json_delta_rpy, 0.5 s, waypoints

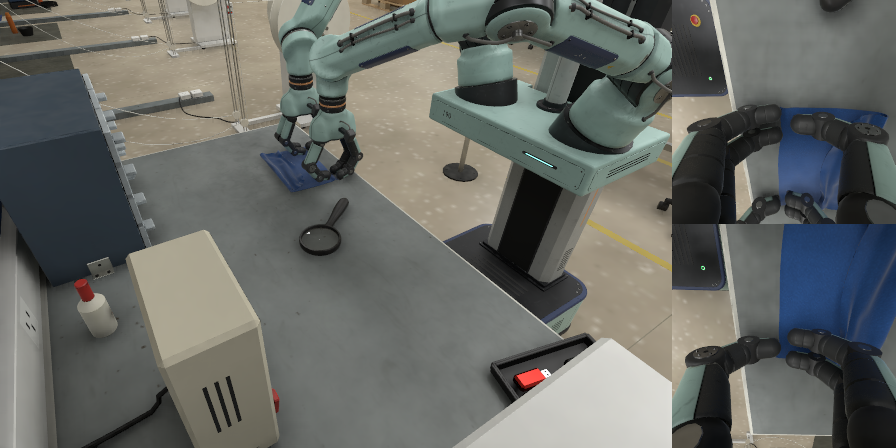R 593 -292 2, 0 0 -100, 100 -4 0, 6, tips 0 -15 159, 15 13 160, -15 13 160. L 597 -135 2, 0 0 -100, 100 5 0, 9, tips 0 19 158, 15 -12 160, -15 -13 160. Camera 1046 614 532, -41 -67 -61, -85 52 1

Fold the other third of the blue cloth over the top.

{"right": {"position": {"x": 4.7, "y": 0.0, "z": -4.3}, "rotation": {"roll": 0.1, "pitch": 0.3, "yaw": 0.0}, "grip": 0.00, "thumb": {"thumb_x": 0.0, "thumb_y": 6.3, "thumb_z": -0.2}, "index": {"index_x": 0.0, "index_y": -9.0, "index_z": 0.3}, "middle": {"middle_x": 0.0, "middle_y": -6.7, "middle_z": 0.8}}, "left": {"position": {"x": 7.0, "y": 0.6, "z": -4.0}, "rotation": {"roll": 0.1, "pitch": 0.1, "yaw": 0.1}, "grip": 0.02, "thumb": {"thumb_x": 0.0, "thumb_y": 1.8, "thumb_z": 0.7}, "index": {"index_x": 0.0, "index_y": 8.7, "index_z": -0.3}, "middle": {"middle_x": 0.0, "middle_y": 7.4, "middle_z": -0.3}}}
